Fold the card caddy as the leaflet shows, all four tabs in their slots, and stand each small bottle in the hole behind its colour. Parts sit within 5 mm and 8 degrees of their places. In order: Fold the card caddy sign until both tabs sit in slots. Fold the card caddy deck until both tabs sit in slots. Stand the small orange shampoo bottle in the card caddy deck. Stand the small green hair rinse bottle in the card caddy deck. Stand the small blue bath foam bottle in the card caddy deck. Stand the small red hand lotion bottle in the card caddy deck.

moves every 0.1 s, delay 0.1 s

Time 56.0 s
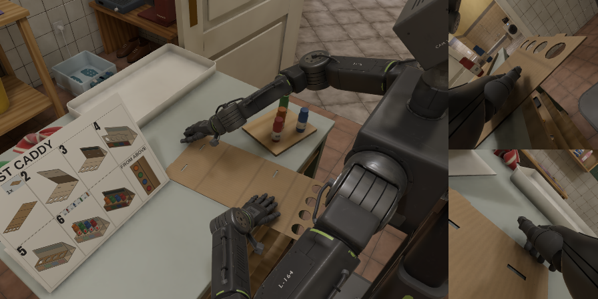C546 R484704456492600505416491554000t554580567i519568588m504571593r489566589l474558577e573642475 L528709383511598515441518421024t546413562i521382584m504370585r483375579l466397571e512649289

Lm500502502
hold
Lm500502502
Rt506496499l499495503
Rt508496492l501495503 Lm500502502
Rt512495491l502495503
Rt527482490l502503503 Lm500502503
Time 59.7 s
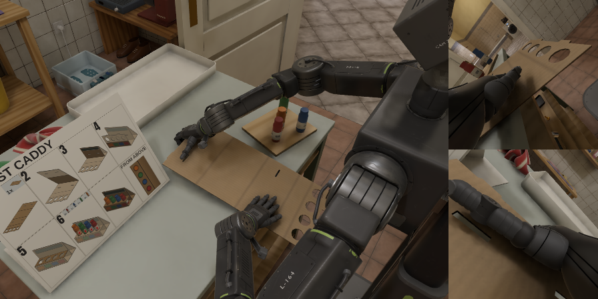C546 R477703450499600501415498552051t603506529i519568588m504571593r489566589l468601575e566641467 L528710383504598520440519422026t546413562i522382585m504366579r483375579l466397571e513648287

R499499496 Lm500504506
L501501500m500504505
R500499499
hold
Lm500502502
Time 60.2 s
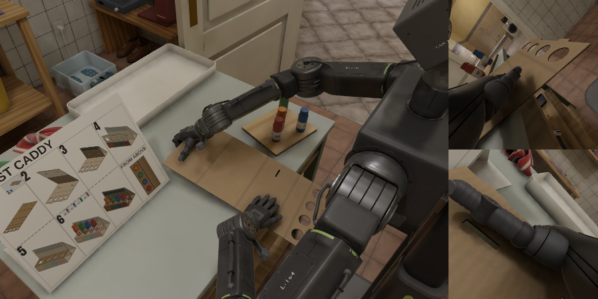C546 R476703449500600500414500551051t603506529i519568588m504571593r489566589l468601575e565641465 L528710383502598522440518422024t546413562i522382585m504370584r483375579l466397571e513647287

Lm500503504
Lm499504505
Lm499505505
R504498499
R506496498e501495504 Lm500504503
R509494496 Lm500504504
R511492494
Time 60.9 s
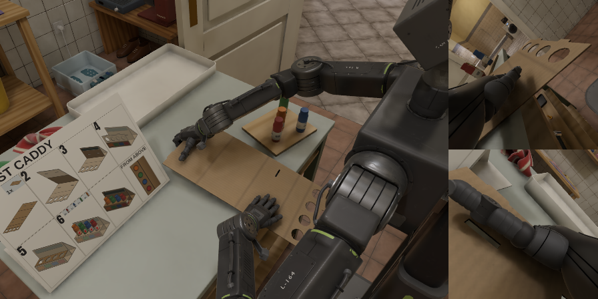C546 R476702448499600500414500551051t603506529i519568588m504571593r489566589l468601575e565641466 L528710383502598522440519423023t546413562i522383586m504372585r483375579l466397571e513647287

R512491494 Lm500503504
R512491494l499501498 Lm500503505
R510493495l498503496 Lm500504505
R507494496l498503496 L500501500498500500500m499504505
Rl499501499 L500501500497500499500m499504504
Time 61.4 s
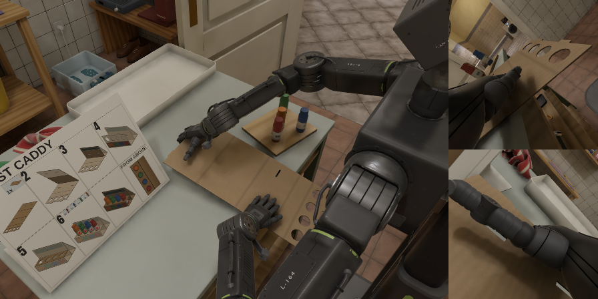C546 R480699446499600500414499551051t603506529i519568588m504571593r489566589l467603572e567639469 L528710383502598522439519423023t546413562i522383586m504371586r483375579l466397571e513647287

R503496498l500497503 Lm498503502
R503497499 L501501499496500498500m498496495
R503497499l500498501 L501501499496499498500m497495493
R503498499l500499500 L501501499496499497500
L501500499496499497500m499497495
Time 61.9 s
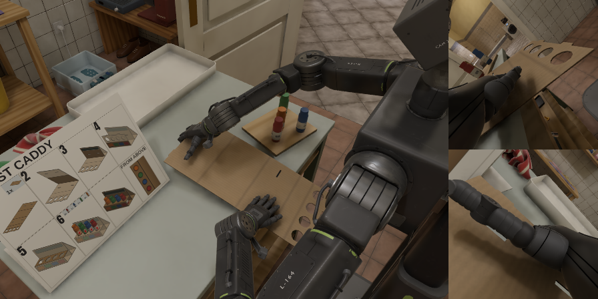C546 R481698445500600500414500551051t603506529i519568588m504571593r489566589l467601574e567639469 L528710382505598519440518422024t546413562i523383586m502369583r483375579l466397571e513648288

L501499499496500497500m501499498
L501499500497500497500m502500500
L501500500497500498500
L501500500
L501500500498500499500m501496494
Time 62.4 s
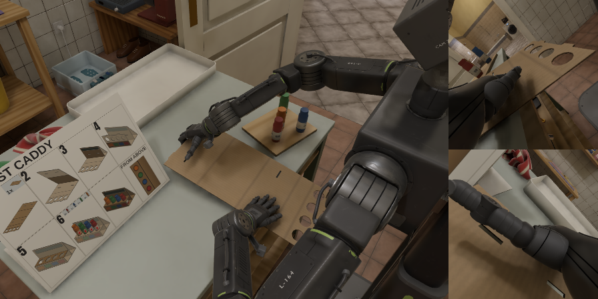C546 R481698445500600500414500551051t603506529i519568588m504571593r489566589l467600574e567639470 L528710382510598515441518421023t546413562i524384587m503370584r484375578l466397571e513649288

Lm502496493
Lm501496493
Lm500499499
Lm499501501
Lm499502502
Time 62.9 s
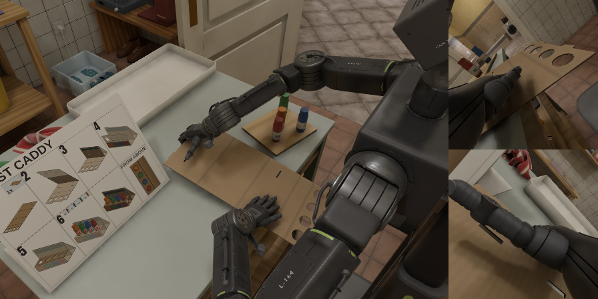C546 R481698445500600500414500551051t603506529i519568588m504571593r489566589l467600574e567639470 L528710382511598514441518421025t546413562i524384587m504367581r484375578l466397571e513649289

L501501500m499503504
L501501500499500499500
L500502501498500498500m500502502
Lm500501501
R501499501 L499502501498500499500m500501500
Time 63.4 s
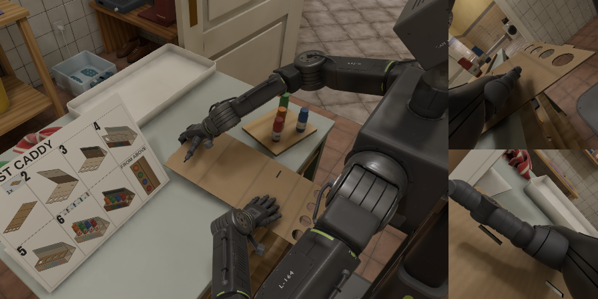C546 R481697445500600500414500551051t603506529i519568588m504571593r489566589l467600574e567639470 L528710382513598514441518421023t546413562i524384587m504370584r484375578l466397571e513649289

R500499501 L498502502m500502502
R499499503 L496502503m500504504
R498499505 L494501505m499505506r499499498
R497499508500501500500 L492501506m498506507r499498497
R495499510 L489502508i496503503m496506508r499498496
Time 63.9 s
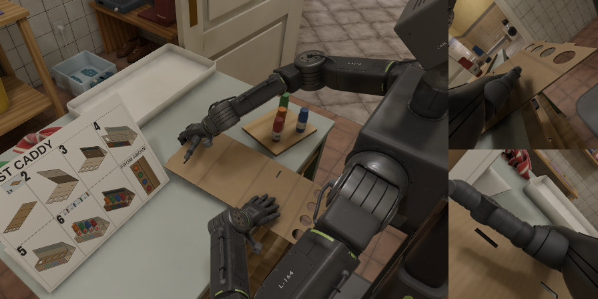C546 R481697446500600500414500551051t603506529i519568588m504571593r489566589l467600574e567639469 L527710383514598513441519422023t546413562i526384586m506371585r484375578l467397571e512651290

R494499512500502500500 L488502510i497503503m494507508
R492500512500502500500 L486502511m491508508
R492500513500502500500 L485503511m489506506
R492499513500502500500 L484503511i496504504m487504503
R492499513 L484503511m488502501
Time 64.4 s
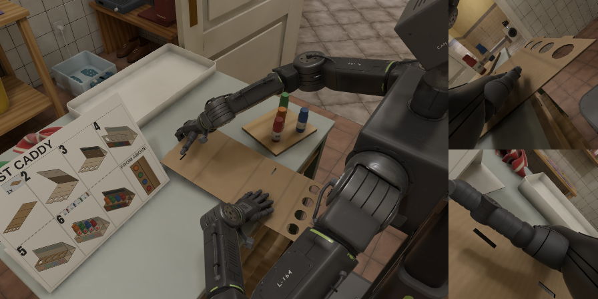C546 R478697450500600500415500553051t603506529i519568588m504571593r489566589l467600574e566638468 L523710387514598514440520422024t546413562i527383585m502370585r483375578l466397571e511654293

R493499512500502500500 L485502510m493501499
R494499510 L487502509m501500499
R495499508 L490502507m510500500
R497499506500501501500 L493502506m513503503
Lm513505506
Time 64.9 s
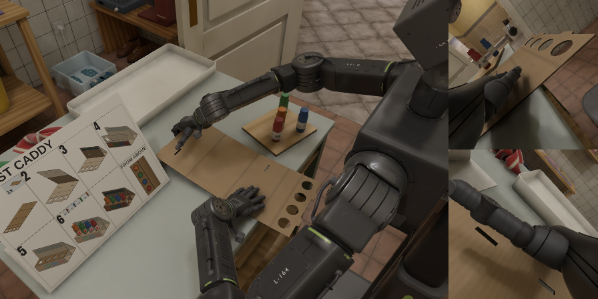C546 R475697455501600500417501555051t603506529i519568588m504571593r489566589l467600574e565638467 L518710390514598513441519422025t546413562i528382584m501370583r483375578l466397571e510657297

Lm512506507
Lm507505506
R501499500 Lm500506507
Lm491506507
Lm487506507
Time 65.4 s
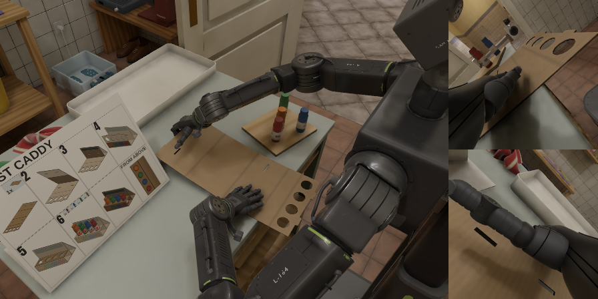C546 R474697455500600500417500556051t603506529i519567588m504571593r489566589l467600574e565638467 L517710391514598514441520421024t546413562i528382584m510371585r483375578l466397571e510657298

R499499503 L497503502m487504504
R498499505 L494503504m487501500
R496499507500501500500 L490502507m488496493
R495499508 L489502508m491496493
R493499509 L488501509m500495493
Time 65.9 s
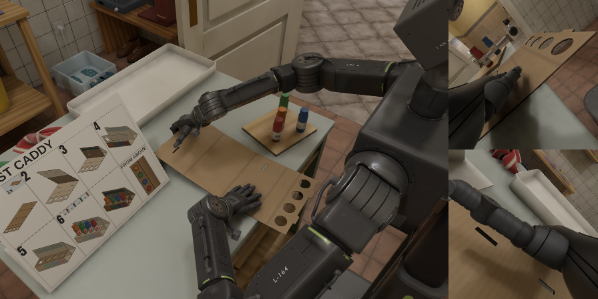C546 R473697457500600500417500556051t603506529i519568588m504571593r489566589l467600574e564638466 L515710392514598514441519422025t546413562i527382584m494369583r483375577l466397571e510658299

R493498509 L487501510m508498498
R493498509501501500500 L486501511m509501502
R493499510 L486502511m506504505
R493499510 L486502511m503504505
R493499509500501501500 L485501511
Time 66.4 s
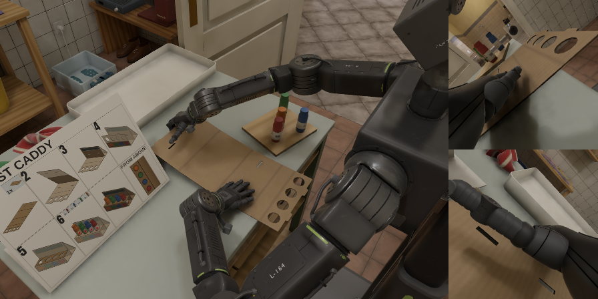C546 R470697460501600500418501557051t603506529i519568588m504571593r489567589l467600574e562638463 L510710396514598513441519422025t546413562i528381584m503369583r483375577l466397571e508660303

R494499509 L486502511m501504505
R494499508500501501500 L486502510m500505507
R495499508 L488502509m499506507
R496499507 L490502508m497507507r500498497
R498499505500501500500 L493502506m495506506
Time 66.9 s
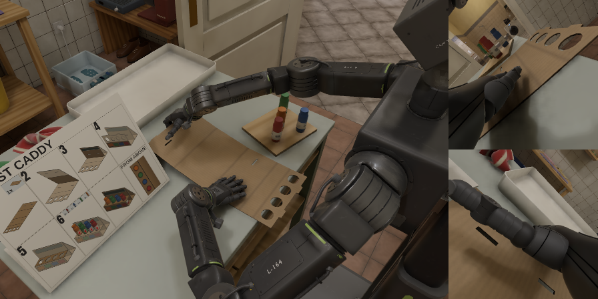C546 R467697464500600500418500558051t603506529i519568588m504571593r489566589l467600574e560638460 L505710400514598513441519422024t546413562i527382584m506371586r483375577l466397571e507662308

Lm492505505
Lm490506505
Lm490505504
hold
Lm496504504
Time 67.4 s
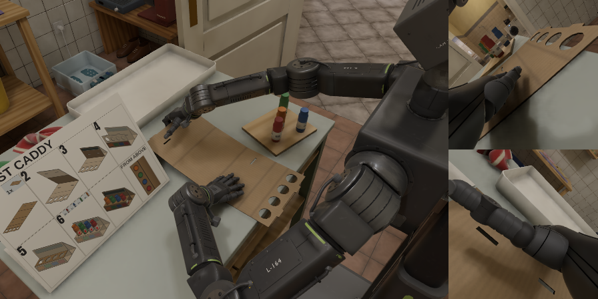C546 R466697465500600499419501558051t603506529i519568588m504571593r489567589l467600574e560638459 L503710401514598514441520422023t546413562i527382585m500372586r483373575l466397571e506663310

R501496500501500501500 Lm501503504
R502489499e501492506 Lm505503504
R504482498501499501500 Lm508504504
R506476496501499502500 Lm509504504
R508473495 Lm509504504
R509471494501499502500
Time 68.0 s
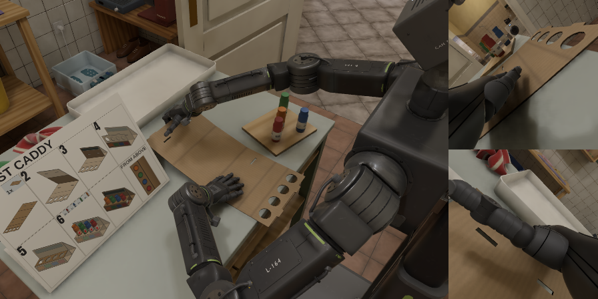C546 R467692464499600501418499558051t603506529i519568588m504571593r489566589l467600574e561635462 L503710401514598514441520422024t546413562i527382584m505371585r483373575l466397571e506663310

R510470493501499501500 Lm502504505
R512469492501498502500 Lm497505505
R514468490501499502500 Lm493505505
R516467489501498502500 Lm490502502
R517468487501499502500e508483514 Lm488504503
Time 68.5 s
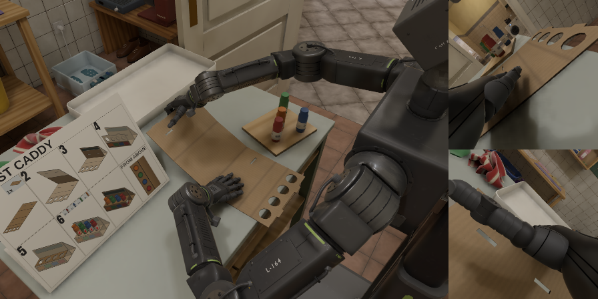C546 R470681461496600502418496556051t603506529i519568588m504571593r489566589l467600574e564630469 L503710401514598514441520422024t546413562i527382584m506371585r483373575l466397571e506663310

R518469487501498501500 Lm489505503
R519469485501499502500e507478512 Lm494504503
R521469483501498502500e508471512 Lm501504505
R522470482502498502500e507464509 Lm508504506
R524472482e509458508 Lm513505506
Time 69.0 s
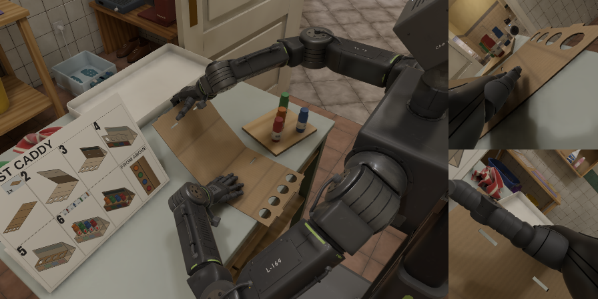C546 R477668456493600504417492555051t603506529i519568588m504571593r489566589l467600574e568622475 L503710401514598514441520422024t546413562i526382584m497371585r483373575l466397571e506663310

R526474482501499501500e509457506 Lm513505506
R527477482501499501500e509459504 Lm512506506
R527478481501499501500e509462502
R527481481501498501500e509465500 Lm502502502
R526483481501498501500e508466498 Lm495498498
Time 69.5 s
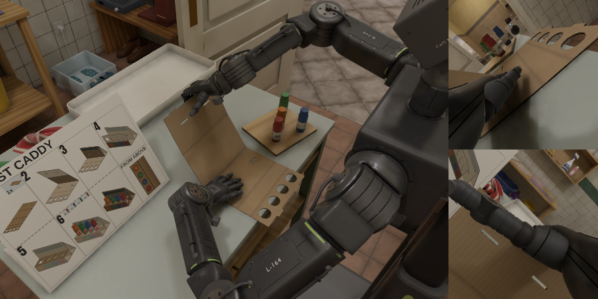C546 R486658448490599506416488553051t603506529i519568588m504571593r489566589l467600573e572606478 L503710401514598514442520421023t546413562i527382585m510371586r483373575l466397571e506662310

R525485481501498502500e507467495 Lm489496494
R524487481e506467493 Lm487496493
R523490481501499501500e505469491 Lm491496494
R522492482501499501500e505470489 Lm501499498
R521494483e504471487 Lm506501502
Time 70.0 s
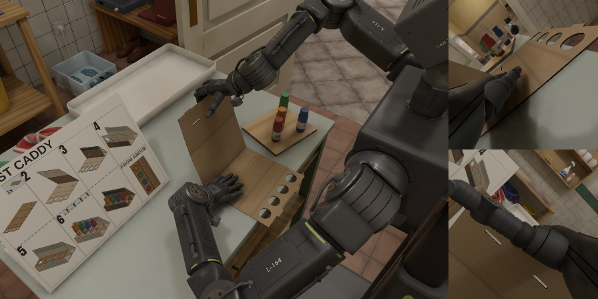C546 R496652441487599507415485551051t603506529i519568588m504571593r489566589l467600573e575592476 L503710401514598514441519421026t546413562i526381584m497368581r483373575l466397571e506662310

R517495487 Lm506504506
R512497493e502485493
hold
Lm502501501
Lm502500499
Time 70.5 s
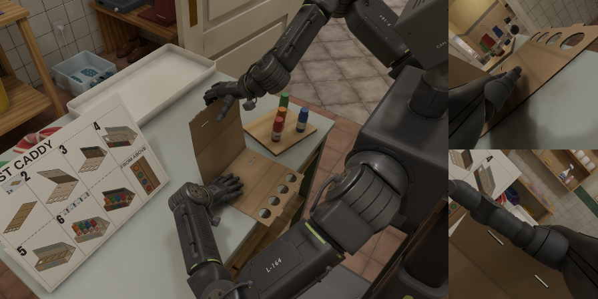C546 R502651436486599508415484550051t603506529i519568588m504571593r489566589l467600573e576584473 L503710401514598513441519421025t546413562i526381584m503369584r483373575l466397571e506662310

R501499500 Lm503499498
R502499499 Lm502501500
R506499496500499501500 Lm500502502
R510498492501499501500 L501503500m498502503
R515498489
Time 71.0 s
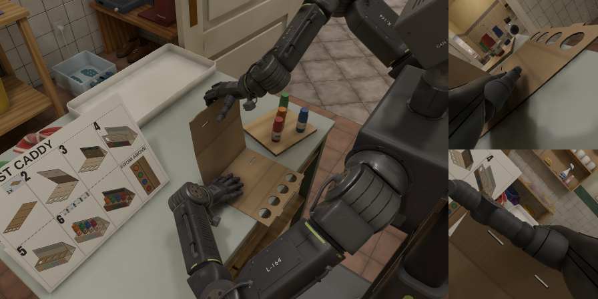C546 R502651436487599508415485550051t603506529i519568588m504571593r489566589l467600573e576584473 L503710401514598513441519421025t546413562i526381584m506370583r483373575l466397571e506662310

R518497487501499501500e502493496 Lm497503505
R521498485501499502500e503487492 L500502500m496504505
R523498484e503481487 Lm496506506
R524499482501499502500 Lm496507507
R525500481e501480483 Lm496506506
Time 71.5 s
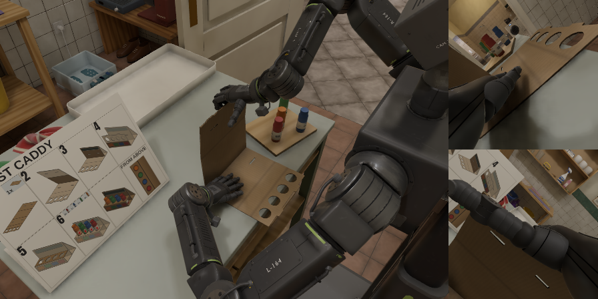C546 R509650430484598509415482549051t603506529i519568588m504571593r489566589l467600573e577580471 L503710401514598514441520422024t546413562i525382584m504370585r483373575l466397571e506663310

R526503481501499501500e500480481 Lm496507506
R526504481501499501500e499481479 Lm497507506
R524505480501499501500e497482477
R522507480e495484475 L500504500m498506506
R520509480 Lm499505507
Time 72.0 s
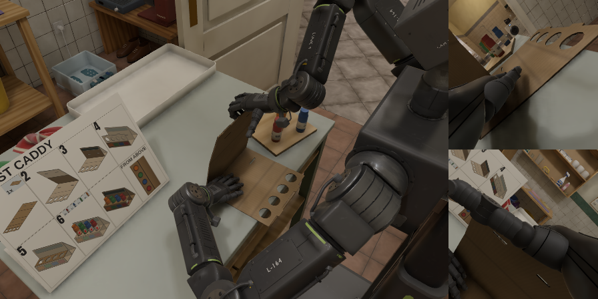C546 R518651423482598510415479548051t603506529i519568588m504571593r489566589l467600573e577572463 L503710401514598514441520422023t546413562i525382584m503372585r483373575l466397571e506663310

R519511481 Lm500505506
R518512483e487507489 Lm500505506
R516513485 Lm501504504
R514514486 Lm501497497
R511514488 Lm503495493
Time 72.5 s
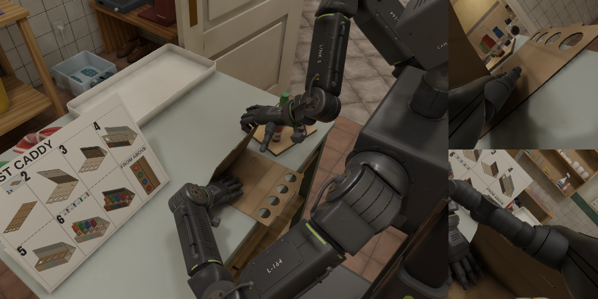C546 R526655415481598510414479547051t603506529i519569588m504571593r489566589l467600573e573571456 L503710401514598515441520422024t546413562i524382584m503371586r483373575l466397571e506663310

R507510492 Lm504495493
Lm505496493
Lm500498497
Lm498501501
Lm497502502
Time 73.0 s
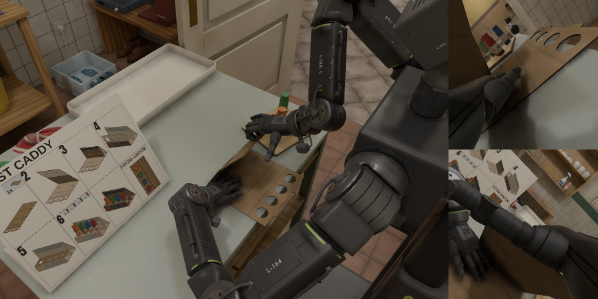C546 R528659412482598510414479547051t603506529i519569588m504571593r489566589l467600573e570573453 L503710401514598514442520421027t546413562i522380582m507367580r483373575l466397571e506663310

Lm498501502
Lm498498497
L501503500m497496494
R502501499 L501504500m498499497
R502502497499501498500e496506503 L500505500m500503504
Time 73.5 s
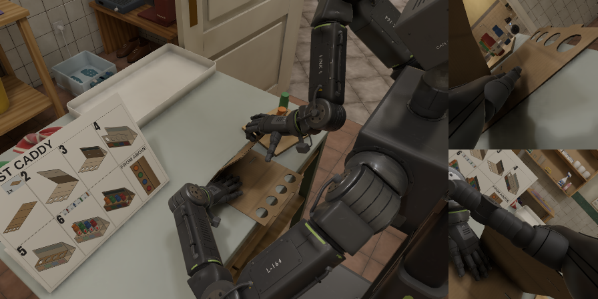C546 R528659412482598510414479547051t603506529i519569588m504571593r489566589l467600573e570573453 L503710401514598514442519421027t546413562i522380582m503367580r483373575l466397571e506663310

R503503495498501497500 Lm501505506
R504505494497502496500e493513506 L500504501
R505506493497503495500 Lm502505507
R506508492497503495500 L501503501497500501500m503508509
R507509491497503495500 L501503500m504509511
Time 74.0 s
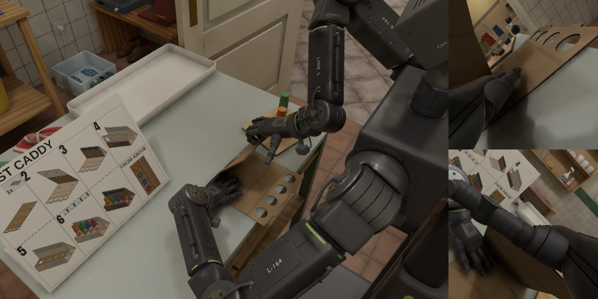C546 R529660410486599508415484550051t603506529i519569588m504571593r489566589l467600573e568576455 L503711401514598514442520421027t546413562i521379581m503368582r483373575l466397571e507663310

R508510490497502495500 Lm504512513
R508511491497502496500 Lm504512513
R508511491498502496500 Lm504508509
R507512492498502497500
R506512492 Lm500500499
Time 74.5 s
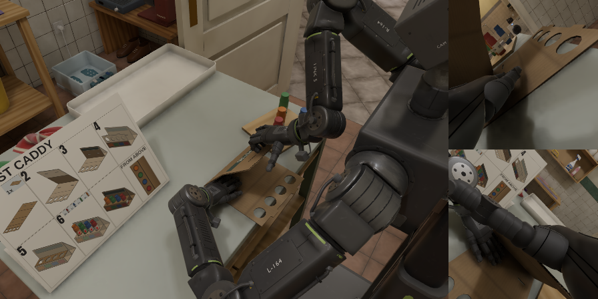C546 R532664406492600504416491553051t603506529i519568588m504571593r489566589l467600573e565580453 L503711401515598515443521421026t546413562i521379581m504369583r483373575l466397571e507663310

R505512494e493506491 Lm499499498
R505511494
R504508496 Li504509509m501505506
Li504510510m502510511
Lm503512513
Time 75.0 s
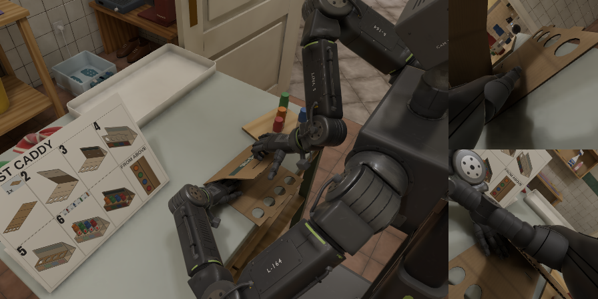C546 R534668403494600504416493554051t603506529i519568588m504571593r489566589l467600573e562582450 L503711401515598514443520421028t546413562i519378580m503367580r483373575l466397571e507663310

Li505510510m504511512
Lm504510511
Lm504509511
R500500501 Lm505508510
R498495503500499500500 Lm505509511
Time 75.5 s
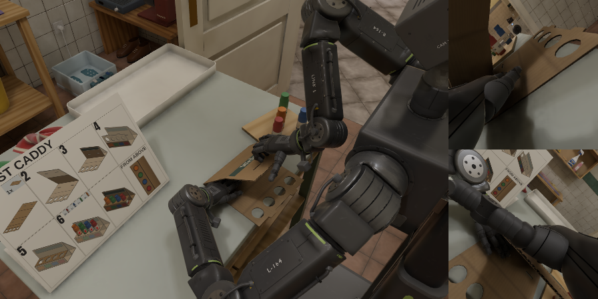C546 R534669403494600504416493554051t603506529i519568588m504571593r489566589l467600573e562582449 L503711401515598515443521420027t546413562i520379580m504368581r483373575l467397572e507663310

R494489506501499501500 Lm504512513
R491482509 Lm504511512
R489478510501499502500 Li504509509m502509510
R487474512501499502500 Lm500509509
R485473513502498503500e519479508 Li502508508m498508509
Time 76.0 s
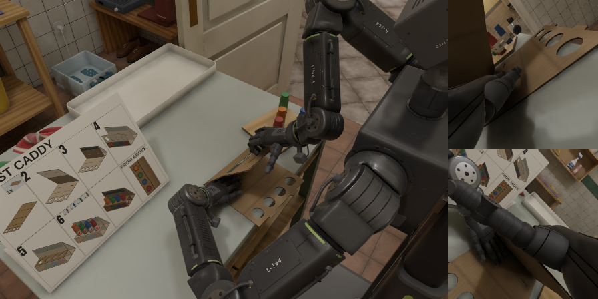C546 R531663406493600504416491553051t603506529i519569588m504571593r489566589l467600573e564580452 L503711402515598515443521420026t546413562i522380582m506369583r483373575l466397572e507663310

R482472514502498504500e522470499 Li501507507m496509509
R479472514503498505500e524464490 Lm494510510
R478472513503497505500e524465488 Lm494511510
R478471513503497505500 Lm494512512
R479471511502498504500
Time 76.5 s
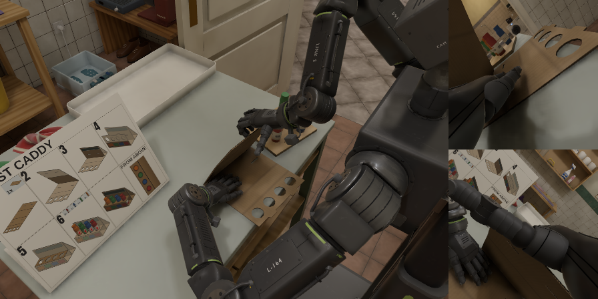C546 R522652411487599507415485550051t603506529i519568588m504571593r489566589l467600573e573569452 L503711402515598514442520421025t546413562i520380582m503370584r483373575l466397572e507663310

R481470509502498503500e515488503 Lm496512511
R482471507501499503500 Lm498513512
R484472505501499503500 Lm499513512
R486474505501499502500 Lm500512511
R488478504501499502500 Lm500511511
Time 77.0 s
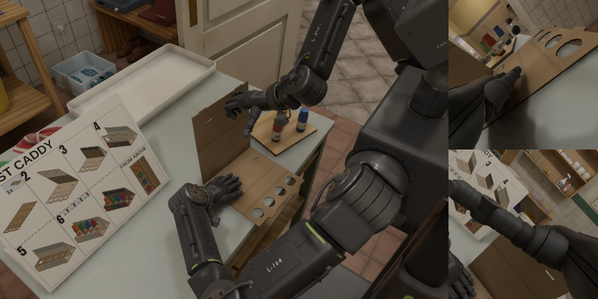C546 R514641415483598509414481548051t603506529i519568588m504571593r489566589l467600573e579563452 L503710402515598514442520421025t546413562i520380583m503370584r483373575l466397572e507663310

R492485504 Lm500510510
Lm500508509
Lm500508509
Li502507507
Lm499510511
Lm498512512
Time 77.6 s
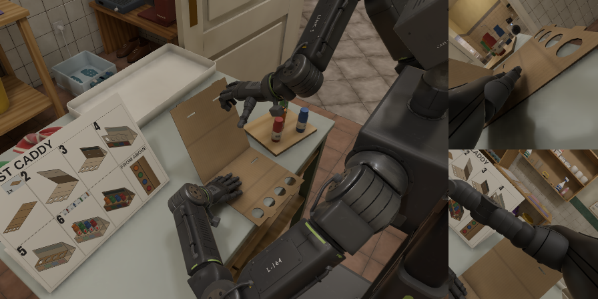C546 R512636416482598510414479547051t603506529i519568588m504571593r489566589l467600573e581562453 L503711402515598514442520421025t546413562i521380582m504369584r483373575l466397572e507663310

Lm498511511
Lm498509509
R500500500
Lm498509509
hold
Lm498510510
Lm498511511
Lm498512512
Lm498513512
Rt499498504i500501502m500500501
Rt492490526i500505509m500502503r500501502 Lm499513512
Rt474483548i499513515m500507507r500507507l502499502 Lm499512512
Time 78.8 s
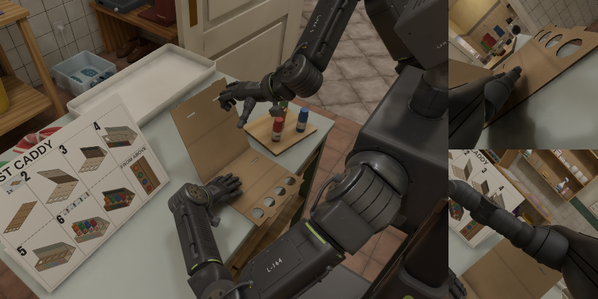C546 R511636416482598510414479547052t603505530i519568589m504571593r489566589l467600573e581562453 L503710402515598514442520421025t546413562i521381583m503370585r483373575l466397572e507663310

Rt451484557i498515513m500512510r500515511l504495506 Lm499511511
Rt429493546i499511506m500512508r501517510l508489511
Rt440500526r501513505l508489510 Lm499512512
Ri500504499m500506501l505495504 Lm499513512
Rr500504501l503497502
